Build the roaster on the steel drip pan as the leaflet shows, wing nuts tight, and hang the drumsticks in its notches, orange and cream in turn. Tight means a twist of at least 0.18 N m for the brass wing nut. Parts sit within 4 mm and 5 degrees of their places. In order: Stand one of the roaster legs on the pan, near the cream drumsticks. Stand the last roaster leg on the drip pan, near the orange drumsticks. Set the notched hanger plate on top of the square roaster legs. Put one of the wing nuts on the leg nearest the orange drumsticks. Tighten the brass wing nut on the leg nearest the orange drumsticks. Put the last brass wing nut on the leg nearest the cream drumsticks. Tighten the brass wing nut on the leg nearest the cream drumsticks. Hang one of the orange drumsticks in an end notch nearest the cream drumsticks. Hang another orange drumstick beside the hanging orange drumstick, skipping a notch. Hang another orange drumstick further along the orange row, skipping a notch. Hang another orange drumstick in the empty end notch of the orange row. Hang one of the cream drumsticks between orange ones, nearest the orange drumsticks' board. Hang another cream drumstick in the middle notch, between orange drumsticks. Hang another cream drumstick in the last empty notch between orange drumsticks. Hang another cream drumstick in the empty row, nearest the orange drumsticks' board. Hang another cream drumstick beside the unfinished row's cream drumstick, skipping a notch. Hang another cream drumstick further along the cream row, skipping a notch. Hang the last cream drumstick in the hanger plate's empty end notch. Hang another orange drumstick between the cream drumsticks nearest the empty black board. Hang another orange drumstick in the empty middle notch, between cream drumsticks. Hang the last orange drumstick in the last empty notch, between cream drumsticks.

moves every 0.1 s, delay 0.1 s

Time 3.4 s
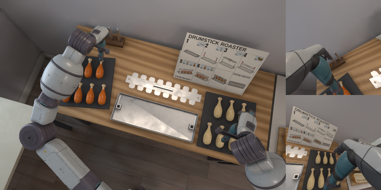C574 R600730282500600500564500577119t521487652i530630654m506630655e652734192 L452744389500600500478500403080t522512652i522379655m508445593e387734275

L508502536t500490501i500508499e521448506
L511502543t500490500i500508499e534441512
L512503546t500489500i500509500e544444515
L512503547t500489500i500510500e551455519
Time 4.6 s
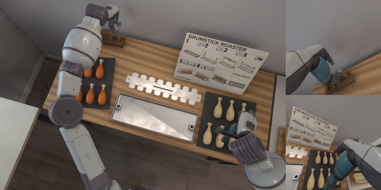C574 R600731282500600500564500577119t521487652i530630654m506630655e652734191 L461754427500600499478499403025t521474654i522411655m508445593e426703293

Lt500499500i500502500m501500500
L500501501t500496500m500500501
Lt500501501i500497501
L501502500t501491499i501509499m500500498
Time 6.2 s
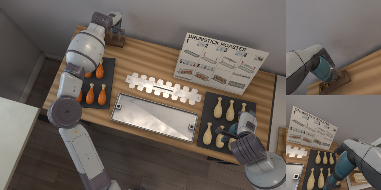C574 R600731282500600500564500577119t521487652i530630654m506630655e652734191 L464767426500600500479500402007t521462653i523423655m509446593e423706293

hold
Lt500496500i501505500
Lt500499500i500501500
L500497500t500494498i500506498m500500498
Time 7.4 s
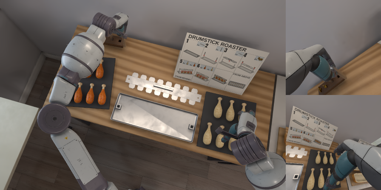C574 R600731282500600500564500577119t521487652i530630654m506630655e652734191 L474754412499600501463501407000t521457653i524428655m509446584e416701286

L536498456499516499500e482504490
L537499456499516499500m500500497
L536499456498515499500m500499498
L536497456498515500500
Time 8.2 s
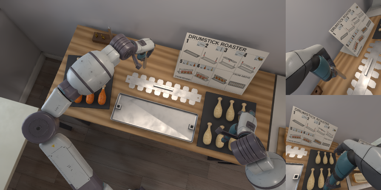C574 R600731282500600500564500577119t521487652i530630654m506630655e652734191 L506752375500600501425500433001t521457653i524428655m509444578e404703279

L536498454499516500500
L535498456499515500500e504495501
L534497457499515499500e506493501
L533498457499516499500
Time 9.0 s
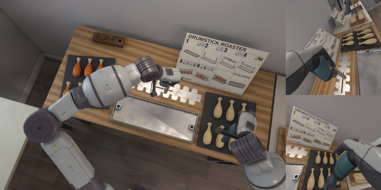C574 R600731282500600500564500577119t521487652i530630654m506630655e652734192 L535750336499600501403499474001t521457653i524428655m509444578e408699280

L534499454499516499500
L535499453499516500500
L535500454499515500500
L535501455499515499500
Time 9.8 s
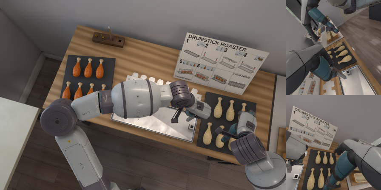C574 R600731282500600500564500577119t521487652i530630654m506630655e652734191 L565750297499600501402499520001t521457653i524428655m509444578e427688286

L517515485
L506517497
hold
hold
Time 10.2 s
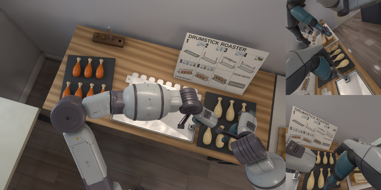C574 R600731282500600500564500577119t521487652i530630654m506630655e653734191 L571756291500600500404500527001t521457653i524428655m509444578e435687289

L500499500500500500500
hold
L500501500
L498502501500498499500
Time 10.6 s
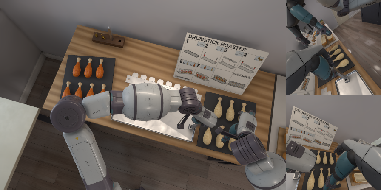C574 R600731282500600500564500577119t521487652i530630654m506630655e652734191 L571756291500600500404500527001t521457653i524428655m509444578e435688289

L496503502500496498500
L495503501501495497500
L496503500501495498500
hold
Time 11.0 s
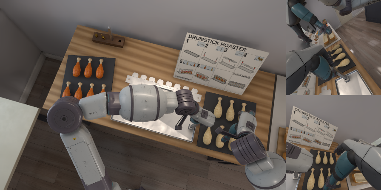C574 R600731282500600500564500577119t521487652i530630654m506630655e652734191 L569758291503600501402502522001t521457653i524428655m509444578e432688288

hold
hold
hold
L499498500
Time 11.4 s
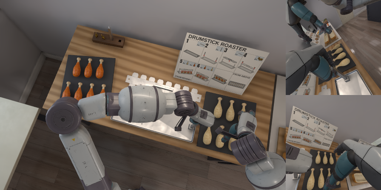C574 R600731282500600500564500577119t521487652i530630654m506630655e652734191 L569758291503600501402503520001t521457653i524428655m509444578e431688287

L499496499t504488496
L499497499
hold
hold
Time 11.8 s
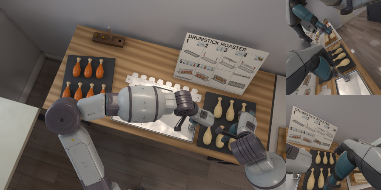C574 R600731282500600500564500577119t521487652i530630654m506630655e652734191 L569757291503600501402503520001t522457653i524428655m509444578e431688287

Lt502489497
L500502500
L500503500
L501504500
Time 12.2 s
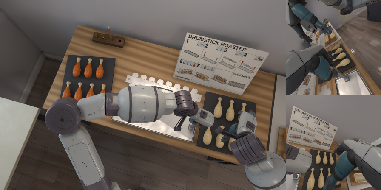C574 R600731282500600500564500577119t521487652i530630654m506630655e652734191 L569758291503600501402503520001t523457653i524428655m509444578e431688287

L501504500
L501504501
L501504501
L501504500
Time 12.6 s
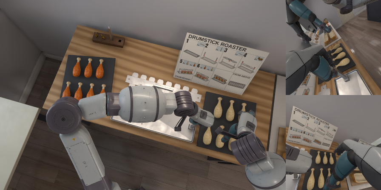C574 R600731282500600500564500577119t521487652i530630654m506630655e652734191 L569760291503600501402503520001t523457653i524428655m509444578e432688288

L500500500
hold
hold
L500500500
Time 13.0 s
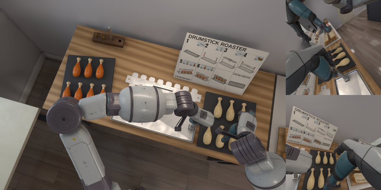C574 R600731282500600500564500577119t521487652i530630654m506630655e652734191 L569760291503600501402503520001t523457653i524428655m509444578e432688288

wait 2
L501496500
L501493500
L500494500
L500497500t501488497
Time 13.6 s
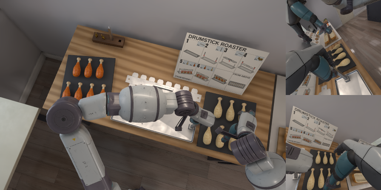C574 R600731282500600500564500577119t521487652i530630654m506630655e652734191 L570758291503600501402502520001t523457653i524428655m509444578e432688288

hold
hold
hold
L500500500
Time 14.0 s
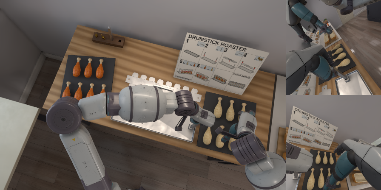C574 R600731282500600500564500577119t521487652i530630654m506630655e652734191 L570758291503600501402503520001t522457653i524428655m509444578e432688287

L500501500
L501503499
L501505499
L501505500
L501503501
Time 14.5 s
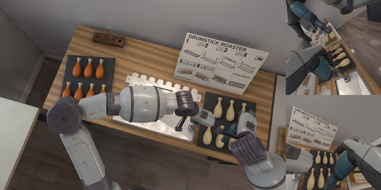C574 R600731282500600500564500577119t521487652i530630654m506630655e652734191 L570759291503600501402503520001t522457653i524428655m509444578e432688288

L500503501
L500505500
L500500500
hold
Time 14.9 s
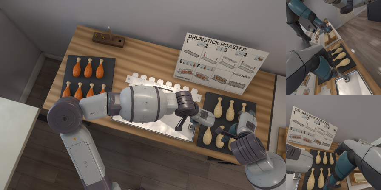C574 R600730282500600500564500577119t521487652i530630654m506630655e652734191 L570760291503600501402503520001t522457653i524428655m509444578e433688288

L501500501
hold
hold
hold
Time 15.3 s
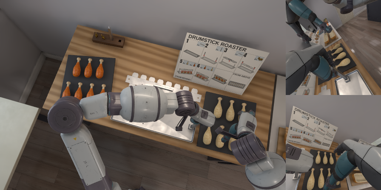C574 R600731282500600500564500577119t521487652i530630654m506630655e652734191 L570760291503600501402503520001t522457653i524428655m509444578e433688288

L500497500
L499494500
L499494500
hold
hold
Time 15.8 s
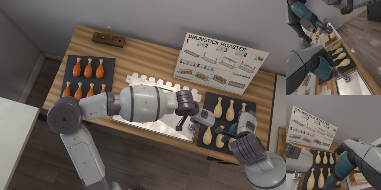C574 R600731282500600500564500577119t521487652i530630654m506630655e652734191 L570758291503600501402503520001t522457653i524428655m509444578e432688288

hold
L499500500500500498500
L497499500500500497500
L496499500501500497500
L496499499501500497500
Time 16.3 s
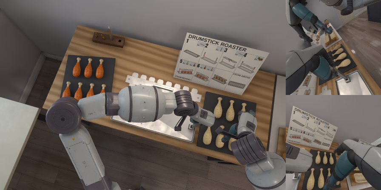C574 R600731282500600500564500577119t521487652i530630654m506630655e653734191 L570758291505600501402505520001t522457653i524428655m509444578e430689288

hold
hold
hold
hold
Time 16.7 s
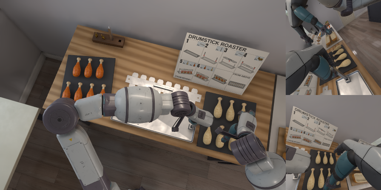C574 R600731282500600500564500577119t521487652i530630654m506630655e652734191 L569757291508600502402507520001t522457653i524428655m509444578e428690287

L501500501
L502501501
L502503501
L502504501
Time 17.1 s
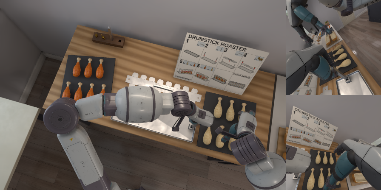C574 R600731282500600500564500577119t521487652i530630654m506630655e652734191 L569758292508600502402507520001t522457653i524428655m509444578e429690288

L502504501
L501504500
L500503499
L499503499
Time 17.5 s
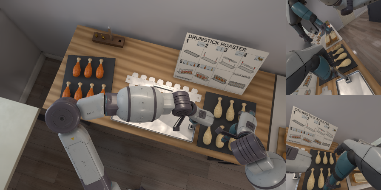C574 R600731282500600500564500577119t521487652i530630654m506630655e652734191 L570760292508600502402507520001t522457653i524428655m509444578e430690288

L500500501
hold
hold
hold
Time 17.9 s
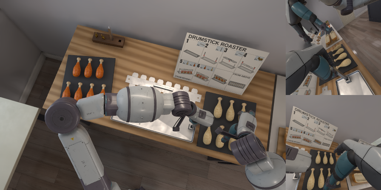C574 R600731282500600500564500577119t521487652i530630654m506630655e652734191 L570760292508600502402507520001t522457653i524428655m509444578e430691288

L500500499
hold
L500499500
L500495500
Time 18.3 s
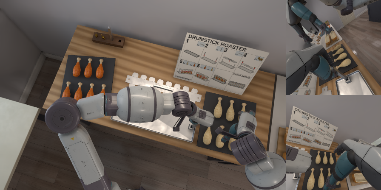C574 R600731282500600500564500577119t521487652i530630654m506630655e652734191 L570760292508600502402507520001t522457653i524428655m509444578e430690288

L500493500
hold
hold
hold
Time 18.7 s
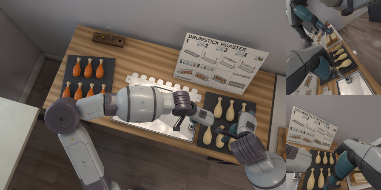C574 R600731282500600500564500577119t521487652i530630654m506630655e652734191 L570758292508600502402507520001t522457653i524428655m509444578e429690288

L497499499
L495498498
L496497498
hold
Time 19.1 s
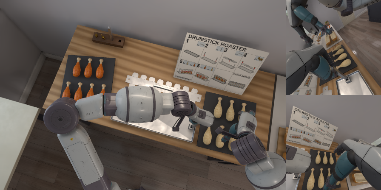C574 R600731282500600500564500577119t521487652i530630654m506630655e652734191 L569757291508600502402507520001t522457653i524428655m509444578e428690288

L500500500
hold
hold
hold
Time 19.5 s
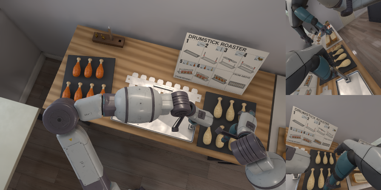C574 R600731282500600500564500577119t521487652i530630654m506630655e652734191 L568757291508600502402507520001t522457653i524428655m509444578e428691287

L500500500
L499502500
L499503501
L500504501
L501504501
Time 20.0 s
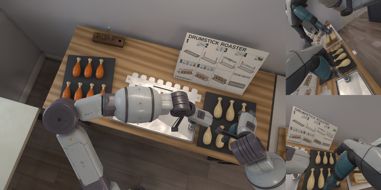C574 R600731282500600500564500577119t521487652i530630654m506630655e652734191 L568758291508600502402507520001t522457653i524428655m509444578e428691288

L501504501
L501504501
L500504501
L500500500
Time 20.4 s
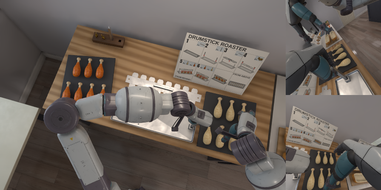C574 R600730282500600500564500577119t521487652i530630654m506630655e652734191 L569760292508600502402507520001t522457653i524428655m509444578e428691288

hold
L500500501
hold
L500500500
hold
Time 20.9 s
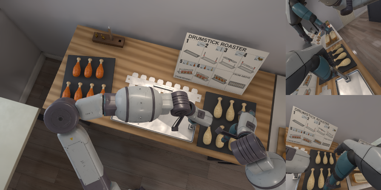C574 R600731282500600500564500577119t521487652i530630654m506630655e652734191 L569760292508600502402507520001t522457653i524428655m509444578e428691288

hold
L500497501
L500494500
L500494500
hold
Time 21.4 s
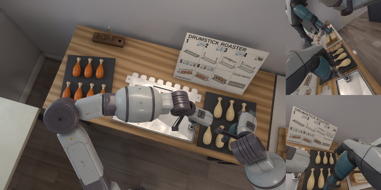C574 R600731282500600500564500577119t521487652i530630654m506630655e652734191 L569758292508600502402507520001t522457653i524428655m509444578e428691288

hold
hold
L500500499
L499501498
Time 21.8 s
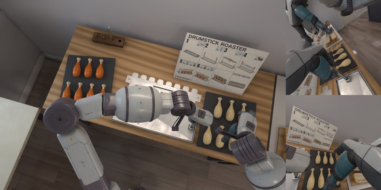C574 R600731282500600500564500577119t521487652i530630654m506630655e652734191 L569758292508600502402507520001t522457653i524428655m509444578e428691288

L498502498
hold
L499501500
L500502500
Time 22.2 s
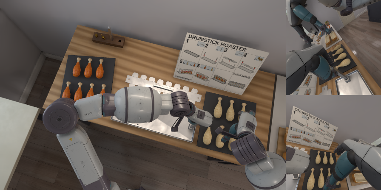C574 R600731282500600500564500577119t521487652i530630654m506630655e652734191 L568758291508600502402507520001t522457653i524428655m509444578e428691288

L501503501
L502503501
L502504500
L501504499
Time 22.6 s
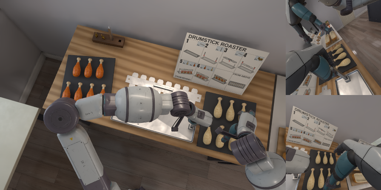C574 R600731282500600500564500577119t521487652i530630654m506630655e652734191 L569760292508600502402507520001t522457653i524428655m509444578e428691288

L500500500
hold
hold
hold
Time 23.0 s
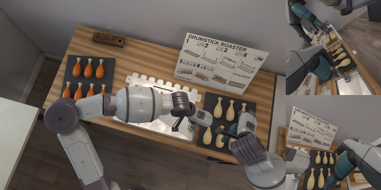C574 R600731282500600500564500577119t521487652i530630654m506630655e652734191 L569760292508600502402507520001t522457653i524428655m509444578e428691288

hold
hold
L501497500
L501494500
L501494500
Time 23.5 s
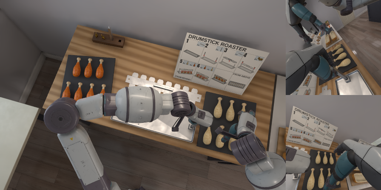C574 R600731282500600500564500577119t521487652i530630654m506630655e652734191 L569759292508600502402507520001t522457653i524428655m509444578e428691288

hold
hold
hold
L497502499
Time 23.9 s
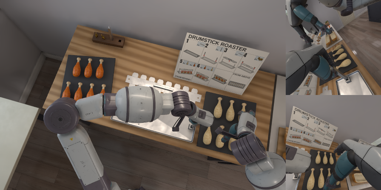C574 R600731282500600500564500577119t521487652i530630654m506630655e652734191 L569758292508600502402507520001t522457653i524428655m509444578e429691288

L495504497
hold
hold
hold
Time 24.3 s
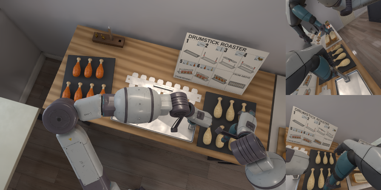C574 R600730282500600500564500577119t521487652i530630654m506630655e652734191 L568759291508600502402507520001t522457653i524428655m509444578e427692288

L501500501
hold
L500500501
hold
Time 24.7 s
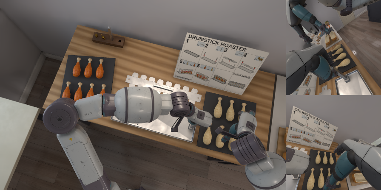C574 R600731282500600500564500577119t521487652i530630654m506630655e652734191 L568759291508600502402507520001t522457653i524428655m509444578e427692288

L500501500
L500502500
L500503500
L500503500
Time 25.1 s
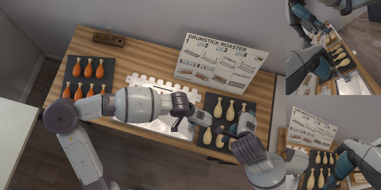C574 R600731282500600500564500577119t521487652i530630654m506630655e652734191 L568760291508600502402507520001t522457653i524428655m509444578e427692288

hold
hold
hold
L501505500
L502511500
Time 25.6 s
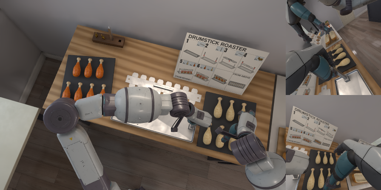C574 R600731282500600500564500577119t521487652i530630654m506630655e652734191 L568760291508600502402507520001t522457653i524428655m509444578e428692288

L502514500500501501500
L501514500t501491497i501508497
L501510500t500497499i500503499
L500504500t500501500i500499500
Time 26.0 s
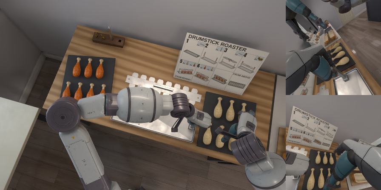C574 R600731282500600500564500577119t521487652i530630654m506630655e652734191 L569766291507600502402506521001t522457653i524428655m509444578e429693289

L500500500500500500500
Lt500501500i500499500
hold
L500499500t501503500i500497500
L500494500t500507500i499493500m500502503
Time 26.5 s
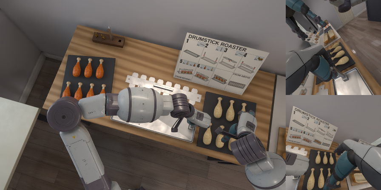C574 R600731282500600500564500577119t521487652i530630654m506630655e652734191 L569767291507600502402506521004t521459653i524426655m509444578e430693290

L499487500t500508500i499492500m500501505
L499475500m500501510
L500466500t500502500m500499506
L501470500m500500503
